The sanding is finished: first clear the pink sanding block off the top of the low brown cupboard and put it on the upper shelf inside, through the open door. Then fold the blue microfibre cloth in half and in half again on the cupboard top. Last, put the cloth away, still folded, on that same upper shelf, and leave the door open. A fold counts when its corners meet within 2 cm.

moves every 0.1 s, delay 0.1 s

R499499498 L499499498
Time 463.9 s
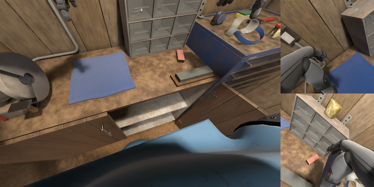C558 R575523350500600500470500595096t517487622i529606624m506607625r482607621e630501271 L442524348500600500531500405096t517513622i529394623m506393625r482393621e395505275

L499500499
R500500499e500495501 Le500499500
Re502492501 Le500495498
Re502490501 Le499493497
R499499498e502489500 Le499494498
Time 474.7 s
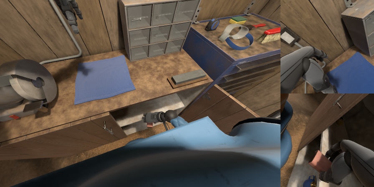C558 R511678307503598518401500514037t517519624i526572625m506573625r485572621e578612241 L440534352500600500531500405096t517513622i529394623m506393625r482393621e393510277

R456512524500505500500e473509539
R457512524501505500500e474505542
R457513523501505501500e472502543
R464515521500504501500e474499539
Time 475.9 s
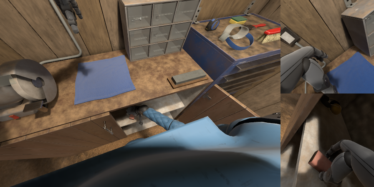C558 R481696326505598518403501525037t517519624i526572625m506573624r485572621e555613270 L441534352500600500531500405096t517513622i529394623m506393625r482393621e393510277

hold
R500499500500500500500
hold
hold
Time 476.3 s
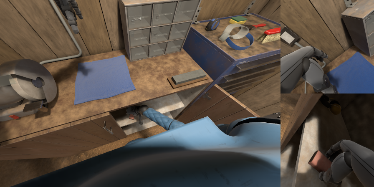C558 R481696326505598518403500525037t517519624i526572625m506573624r485572621e555613270 L441534352500600500531500405096t517513622i529394623m506393625r482393621e393510277

R501499499
hold
R500498500
hold
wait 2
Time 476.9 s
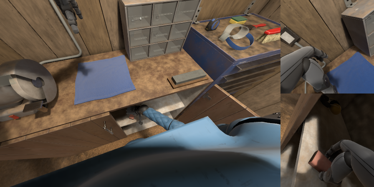C558 R481695326505598518403501525037t517519624i526572625m506573624r485572621e555613270 L441534352500600500531500405096t517513622i529394623m506393625r482393621e393510277

R500499499t502527493i499485496m500492498r500497499
Rt501512498i500493499m500496499r500499500
Rt500499500i500501500m500501500r500501500
hold
R501499499t500499500i500502500m500502500r500502500
Rt500499500i500502500m500502500r500503500
Rt500497500i500504500m500504500r500504500
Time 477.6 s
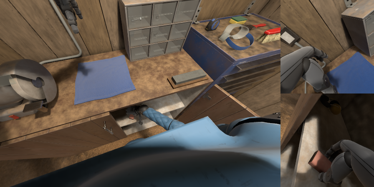C558 R481696326505598518403500525042t517516624i526575625m506575625r485574621e555613270 L441534352500600500531500405096t517513622i529394623m506393625r482393621e393510277

Rt500491500i501509500m500509500r499510500
Ri501509500m500509500r499510500
Rt500495500
hold
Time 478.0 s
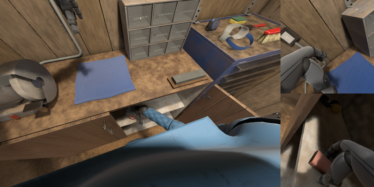C558 R481696326505598518403500525059t517508624i527584625m506584625r484585621e555613270 L441534352500600500531500405096t517513622i529394623m506393625r482393621e393510277

Ri500501500
hold
R501496499
R502492498t500501500i500499500m500499500r500499500
R503482495t500507500i499493500m500493500r501494500
